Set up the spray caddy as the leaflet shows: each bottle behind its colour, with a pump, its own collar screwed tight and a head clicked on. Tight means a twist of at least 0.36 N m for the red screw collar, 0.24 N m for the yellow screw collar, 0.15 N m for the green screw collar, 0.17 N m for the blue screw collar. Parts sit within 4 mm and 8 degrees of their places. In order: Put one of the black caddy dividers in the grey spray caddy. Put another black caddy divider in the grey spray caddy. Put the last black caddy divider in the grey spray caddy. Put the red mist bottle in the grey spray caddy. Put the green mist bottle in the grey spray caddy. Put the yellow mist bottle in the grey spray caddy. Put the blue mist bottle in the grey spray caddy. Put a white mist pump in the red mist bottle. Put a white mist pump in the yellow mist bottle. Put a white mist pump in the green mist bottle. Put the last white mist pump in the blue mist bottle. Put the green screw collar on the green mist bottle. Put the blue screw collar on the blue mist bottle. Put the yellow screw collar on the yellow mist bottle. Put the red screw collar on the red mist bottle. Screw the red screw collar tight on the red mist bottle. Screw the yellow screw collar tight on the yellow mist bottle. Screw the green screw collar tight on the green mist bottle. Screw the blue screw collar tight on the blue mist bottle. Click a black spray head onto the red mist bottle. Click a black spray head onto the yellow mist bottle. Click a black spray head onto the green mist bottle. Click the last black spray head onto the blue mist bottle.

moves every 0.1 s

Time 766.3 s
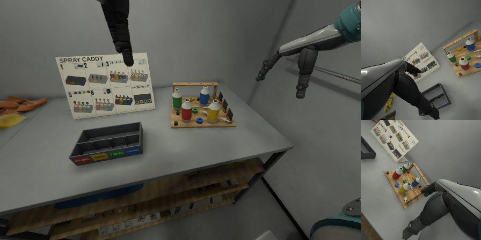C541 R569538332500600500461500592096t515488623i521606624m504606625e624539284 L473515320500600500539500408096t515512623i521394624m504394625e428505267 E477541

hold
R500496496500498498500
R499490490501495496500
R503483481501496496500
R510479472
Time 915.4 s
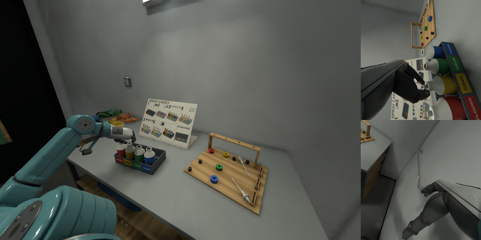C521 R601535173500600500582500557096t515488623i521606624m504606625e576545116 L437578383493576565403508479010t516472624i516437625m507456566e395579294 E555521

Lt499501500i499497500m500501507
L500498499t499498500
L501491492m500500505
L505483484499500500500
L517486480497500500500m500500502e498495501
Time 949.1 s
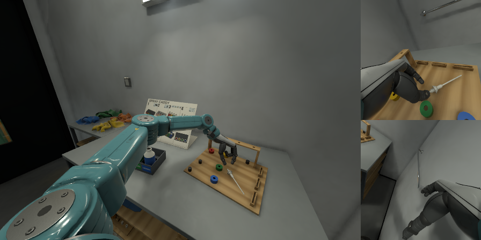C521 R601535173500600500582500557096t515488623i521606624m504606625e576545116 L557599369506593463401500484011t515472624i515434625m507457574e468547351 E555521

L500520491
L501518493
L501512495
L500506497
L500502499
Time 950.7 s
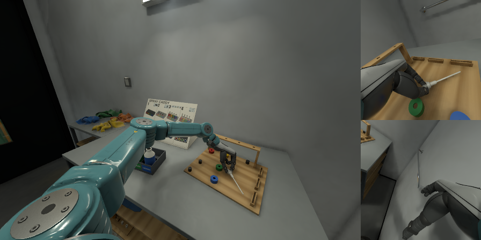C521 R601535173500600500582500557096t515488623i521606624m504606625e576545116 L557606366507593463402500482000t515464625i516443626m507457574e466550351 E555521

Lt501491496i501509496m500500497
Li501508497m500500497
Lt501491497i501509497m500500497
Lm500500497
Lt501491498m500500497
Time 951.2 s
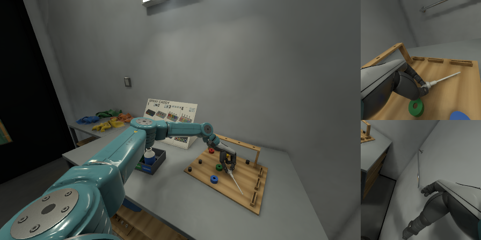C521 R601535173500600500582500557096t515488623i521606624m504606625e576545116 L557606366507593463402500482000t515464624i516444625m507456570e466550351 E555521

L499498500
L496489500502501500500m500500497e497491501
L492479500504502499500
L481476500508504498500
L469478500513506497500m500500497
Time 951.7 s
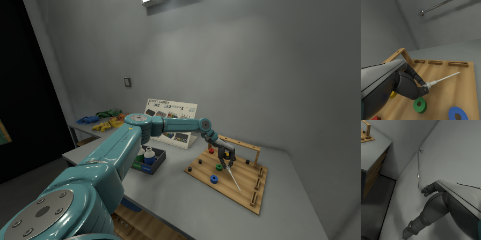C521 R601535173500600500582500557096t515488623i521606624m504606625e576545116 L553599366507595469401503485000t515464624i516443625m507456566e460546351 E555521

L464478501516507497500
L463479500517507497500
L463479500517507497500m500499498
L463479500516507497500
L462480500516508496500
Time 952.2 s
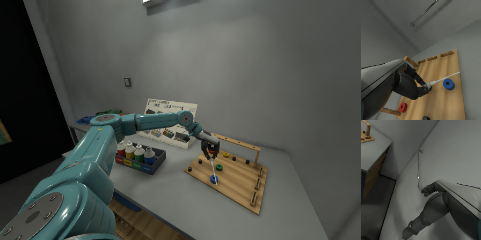C521 R601535173500600500582500557096t515488623i521606624m504606625e576545116 L533588367512599499401512500000t515464624i516443625m507455563e436545347 E555521

L462481500516508497500
L463480501516507497500
L463480501516507497500
L462481500516508497500e468516477
L462481500516508497500e472519476
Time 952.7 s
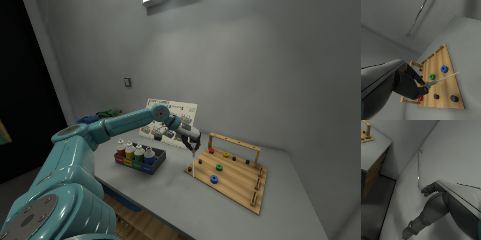C521 R601535173500600500582500557096t515488623i521606624m504606625e576544116 L513577369521594528403516519000t515464624i516443625m507455562e416551336 E555521

L463481501516507497500
L463481501516507497500
L462482501516507497500
L462481501516507496500
L462481501516507496500e486521476
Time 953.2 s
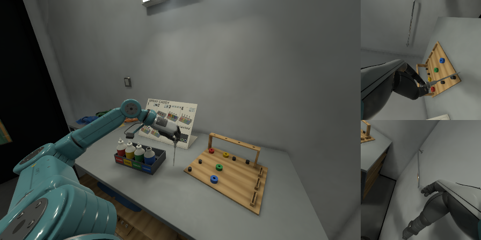C521 R601535173500600500582500557096t515488623i521606624m504606625e576545116 L493566370532579552408514536000t515464624i516443625m507455562e404562322 E555521

L462481502517507497500e491523479
L462482502517507497500
L462482502516508497500
L463482502516508497500
L464482503516507497500
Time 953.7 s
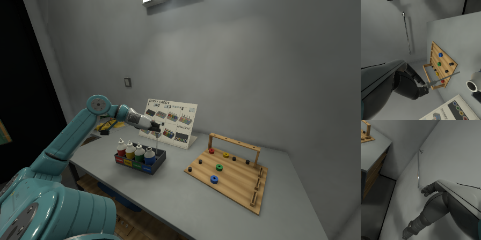C521 R601535173500600500582500557096t515488623i521606624m504606625e576545116 L473555372546558568415506552000t515464624i516443625m507455562e400573311 E555521

L470486502513505497500
L478490501509504498500
L489494501505502499500
hold
hold
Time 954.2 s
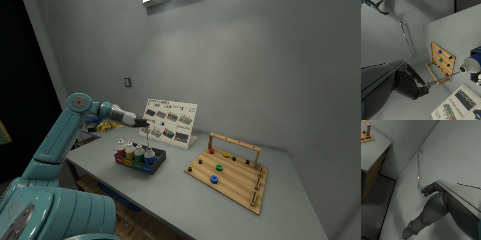C521 R601535173500600500582500557096t515488623i521606624m504606625e576545116 L463550372552545573418501558000t515464624i516443625m507455562e400576309 E555521

hold
L500506501498500499500
L500513502497500498500e502508497
L500522501e502513492
L500529500499500500500e501515487
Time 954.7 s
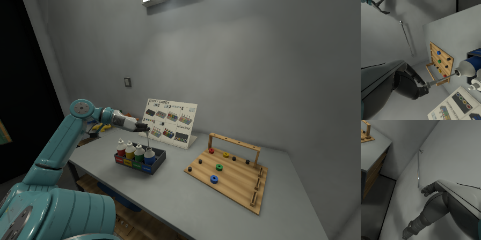C521 R601535173500600500582500557096t515488623i521606624m504606625e576545116 L463557373552546571418504558000t515464624i516443625m507455562e400579307 E555521

L499531500e501515486
L499531500
L500531500
L500530500
L500524500
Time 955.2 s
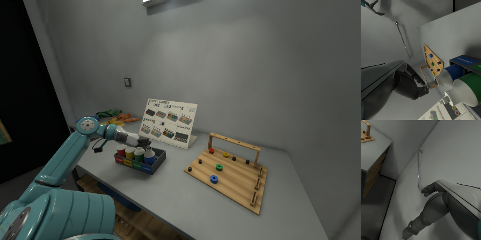C521 R601535173500600500582500557096t515488623i521606624m504606625e576545116 L463573373552547571418504558000t515464624i516443625m507455562e401587299 E555521

L500517499e499503491
L500513499e496498492
L500510500e496497494
L500506500e498498497
hold
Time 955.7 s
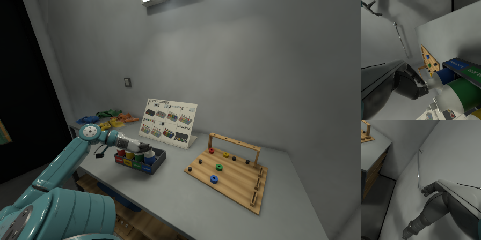C521 R601535173500600500582500557096t515488623i521606624m504606625e576545116 L463579373552547571418504558000t515464624i516443625m507455562e400587296 E555521

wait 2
Lt501493498i501507498
Lt500498499i500502499
Lt500501500i500499500
Lt500501500i500499500
Lt500502500i500498500
Lt500502500i499498500
Lt500506500i499495500m500500502
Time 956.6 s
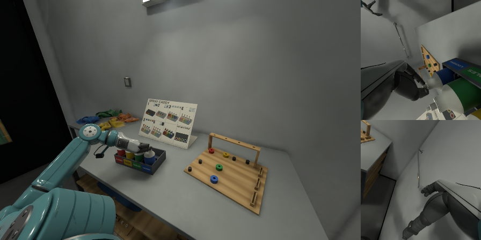C521 R601535173500600500582500557096t515488623i521606624m504606625e576545116 L463579373552547571418504558003t515466624i516441625m507455562e400587295 E555521

Lt500505500i499495500
Lm500500505
Li500498500m500503506
L500498500m499501507
L500487500m499500505
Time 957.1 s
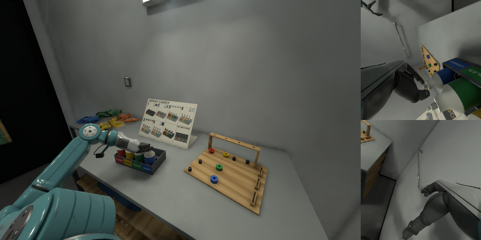C521 R601535173500600500582500557096t515488623i521606624m504606625e576545116 L463578373552547571418504558009t515471624i515436626m506457570e400587296 E555521

L504477500499499500500t500502500i500498500m499499504
L519483499495497502500t500508500i500492500m500500502
L535495499492494503500t500512500i500488500m500500502
L547506499489492504500
L552513498487491505500m500500501e501478526
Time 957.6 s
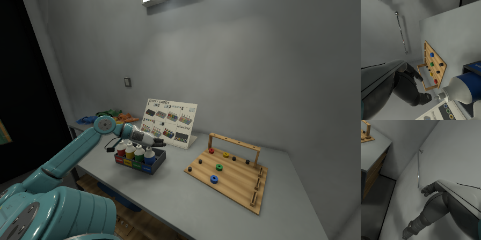C521 R601535173500600500582500557096t515488623i521606624m504606625e576545116 L479574372543559569413506549026t515482624i515424626m506457574e398578303 E555521

L555516498487491505500e506476533
L555517498487490505500e512472539
L555517498487490505500
L555516498487491505500
L556517498487491505500
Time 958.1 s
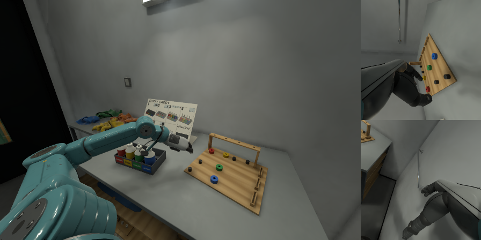C521 R601535173500600500582500557096t515488623i521606624m504606625e576545116 L508584371524578557405507531028t515483624i515423626m506457574e407562325 E555521

L555517499487490505500
L555517499487490505500
L555517499487491505500
L555517499487491505500
L553516500488490504500
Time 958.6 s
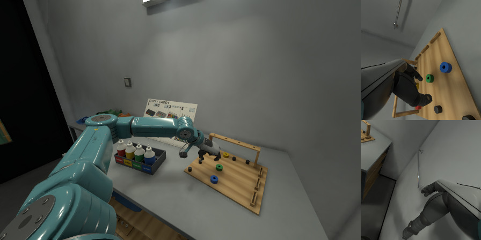C521 R601535173500600500582500557096t515488623i521606624m504606625e576545116 L537594369507592539401502513028t515483624i515423626m506457574e435545346 E555521

L544514500490492504500e554481514
L532510500493494503500
L517504501
L506501501499499500500
hold
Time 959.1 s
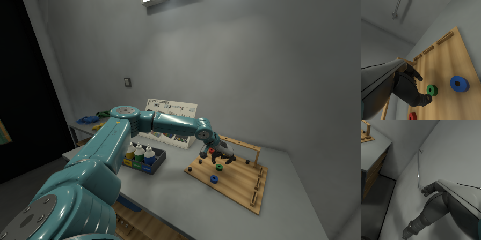C521 R601535173500600500582500557096t515488623i521606624m504606625e576545116 L548597369501595531400499505028t515483624i515423626m506457574e453539350 E555521

hold
L500508503500500499500
L500515505
L500518506
L500517506
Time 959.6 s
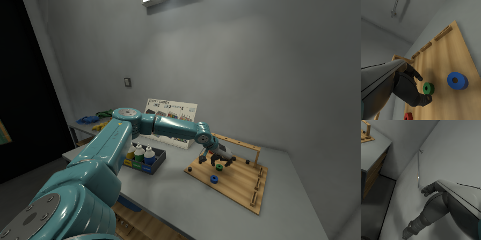C521 R601535173500600500582500557096t515488623i521606624m504606625e576545116 L548603370501595531400500505028t515483624i515423626m506457574e454541350 E555521

L500514505
L500510503
L500505501
hold
hold
L500501501t501494500i500505500
